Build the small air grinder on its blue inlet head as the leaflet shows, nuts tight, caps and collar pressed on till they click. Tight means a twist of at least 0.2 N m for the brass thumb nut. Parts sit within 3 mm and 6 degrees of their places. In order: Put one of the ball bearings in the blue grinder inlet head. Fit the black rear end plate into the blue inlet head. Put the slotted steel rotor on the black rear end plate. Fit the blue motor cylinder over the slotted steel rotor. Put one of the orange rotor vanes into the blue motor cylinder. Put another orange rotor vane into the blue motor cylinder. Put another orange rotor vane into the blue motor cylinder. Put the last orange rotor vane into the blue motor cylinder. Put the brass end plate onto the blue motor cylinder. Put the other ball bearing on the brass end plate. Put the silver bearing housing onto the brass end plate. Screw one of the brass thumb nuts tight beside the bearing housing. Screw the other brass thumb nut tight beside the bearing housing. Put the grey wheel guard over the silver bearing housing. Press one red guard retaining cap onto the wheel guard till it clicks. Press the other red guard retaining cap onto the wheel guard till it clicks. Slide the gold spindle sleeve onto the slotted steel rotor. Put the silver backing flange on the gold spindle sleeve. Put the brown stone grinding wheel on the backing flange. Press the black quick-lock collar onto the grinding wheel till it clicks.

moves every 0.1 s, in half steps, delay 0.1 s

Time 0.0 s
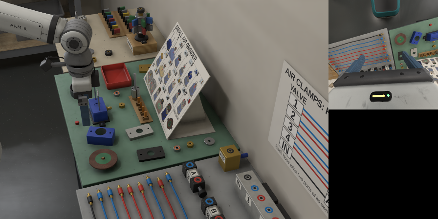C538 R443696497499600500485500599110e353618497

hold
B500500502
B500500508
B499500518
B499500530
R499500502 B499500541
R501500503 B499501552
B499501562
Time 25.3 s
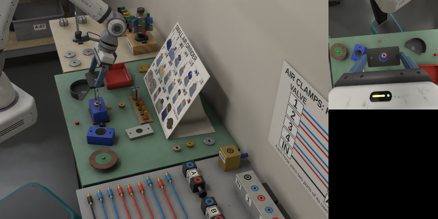C538 R432740600460590487468500595096e385627598

hold
hold
hold
R499502502
R499506502498502499500
R499508502
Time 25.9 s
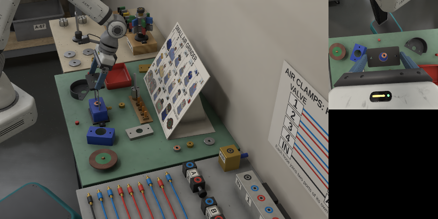C538 R432741600460591487468500595096e386628598

R498506499
R498504499
R500504500
R502504501
R500506500
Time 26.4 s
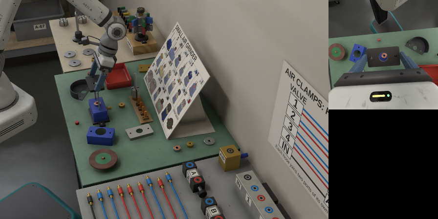C538 R432743600460591486469501595096e386628598

hold
R498500499
R498500499
R498502499
hold
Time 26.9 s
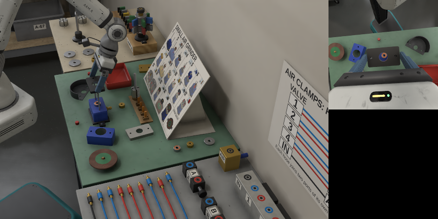C538 R432745600460591486469501595096e387629598

hold
hold
R497510501
R497522501
R497534501
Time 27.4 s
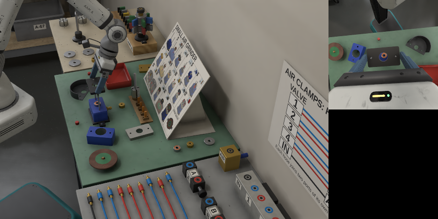C538 R432747600460591486469501595096e388629598

R498542499
R498544499
R497544501
R497544501
R497542501
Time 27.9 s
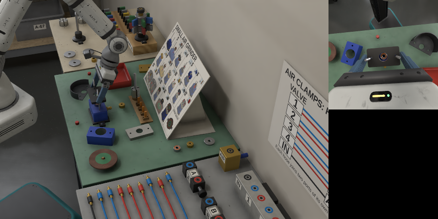C538 R432757600460591486469501595096e395633599

R498538499
R498530499
R497522501
R497514501
R497508501
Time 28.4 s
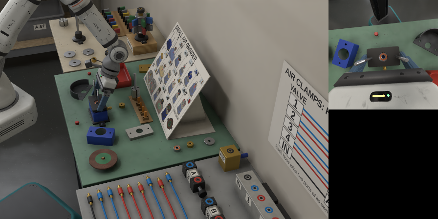C538 R432767600460591486469501595096e401638600

R498504499500500500514
R498502499500500500510
hold
hold
hold
hold
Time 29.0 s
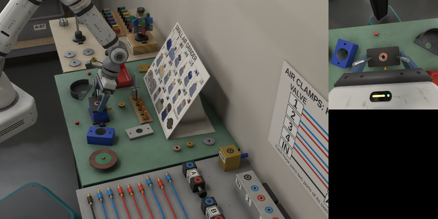C538 R432768600460591486469501595096e402639600

hold
hold
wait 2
R500486500
R500472500
R499448502503500499500
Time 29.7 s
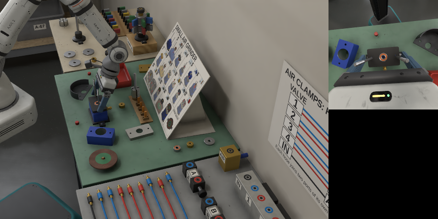C538 R432766600460591486469501595106e401638600

R499426502
R500408500
R505402503
R525408518502500492500
R547422536506500485460
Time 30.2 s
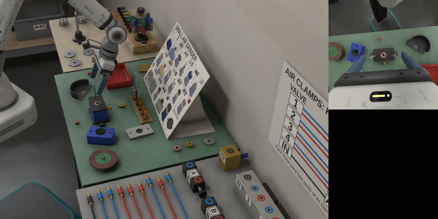C538 R433744601461591488469500595106e388629598

R566444551507500479460
R579464560509500475460
R583478565510498473460
R585486566510498473460
R589494567509500471460
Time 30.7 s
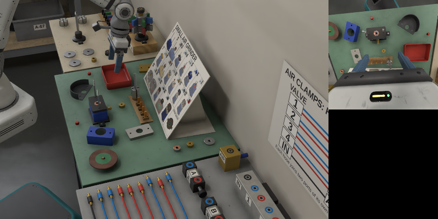C538 R452732616482598494468500595081e384627601

R584506563511500472460
R560534545509500480465
R533556524504500488500
R513554509501500494500
R504538502
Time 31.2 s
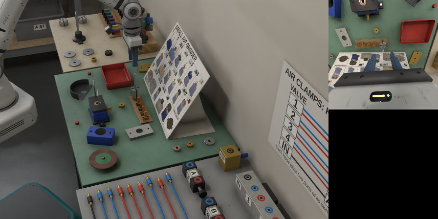C538 R468740628499600500468500595036e391632606

R498518499
hold
R500500500
hold
R501502498
R501512498
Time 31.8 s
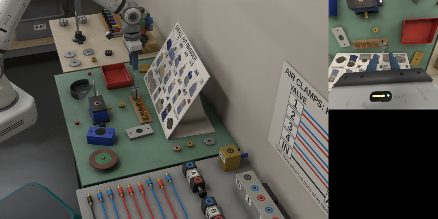C538 R468743628500600500468500595032e393633606

R502524496500502500500
R502536496
R501544498
R500548500
R502546501
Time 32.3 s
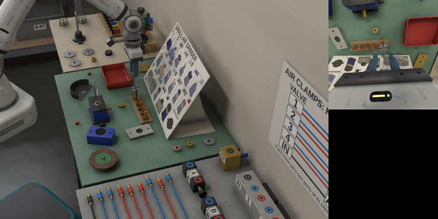C538 R468752627500600500469500595032e397636607

R500546500
R500544500
R500538500
R500530500
R498516499
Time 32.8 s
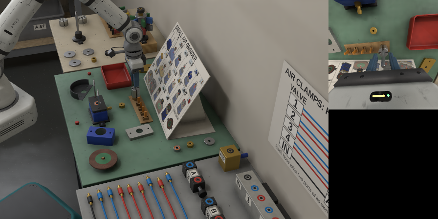C538 R469763628500600500469500595032e403641609

hold
hold
R500500500500500500468
R500500500
hold
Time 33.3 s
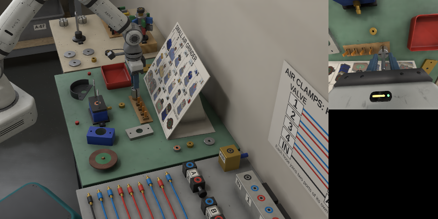C538 R468765627500600500469500595026e404642609

hold
hold
hold
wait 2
R500488500
R500472500
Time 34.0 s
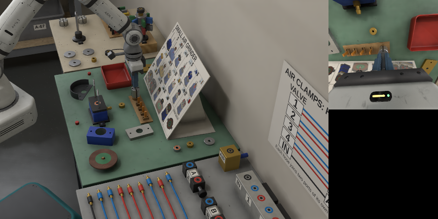C538 R468765627500600500469500595009e404642609

R499446497
R492424489
R479420471
R463430451
R450452433
